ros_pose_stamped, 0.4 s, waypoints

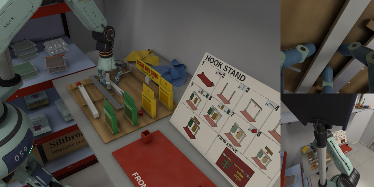R 222 460 25, 0 0 -100, -68 -73 0, 41, tips 0 -29 146, 24 14 146, -24 15 146. Base. Camera 641 -471 672, -23 78 -58, 97 25 -4
pose: {position: {x: 0.2216, y: 0.4604, z: 0.0251}, orientation: {x: -0.930, y: 0.368, z: -0.001, w: 0.000}}
gripper: {position: 0.0412}
thumb: {thumb_x: 0.0000, thumb_y: -0.0293, thumb_z: 0.1463}
index: {index_x: 0.0241, index_y: 0.0141, index_z: 0.1463}
middle: {middle_x: -0.0244, middle_y: 0.0147, middle_z: 0.1463}
base: {forward: 0.0000, left: 0.0000, turn_left: 0.000}

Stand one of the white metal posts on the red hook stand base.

pose: {position: {x: 0.2280, y: 0.4546, z: 0.0260}, orientation: {x: -0.933, y: 0.360, z: -0.001, w: 0.000}}
gripper: {position: 0.0419}
thumb: {thumb_x: 0.0000, thumb_y: -0.0291, thumb_z: 0.1462}
index: {index_x: 0.0245, index_y: 0.0142, index_z: 0.1464}
middle: {middle_x: -0.0244, middle_y: 0.0149, middle_z: 0.1465}
